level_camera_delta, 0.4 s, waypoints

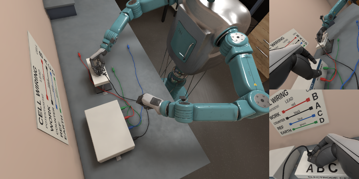R -162 701 510, 21 49 -85, -98 4 -22, 0, tips 16 36 124, 16 57 126, 6 45 63. L 77 664 299, -30 94 16, 82 34 -45, 13, tips 15 -27 125, 15 -66 125, 7 -44 74. Base. Camera 1711, 5 87 50, 100 -6 0

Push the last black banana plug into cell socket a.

R502512499501500499499t503532484i507467482m500500500 L499500500500500500499t500500500i500500500m500500500 B500500500
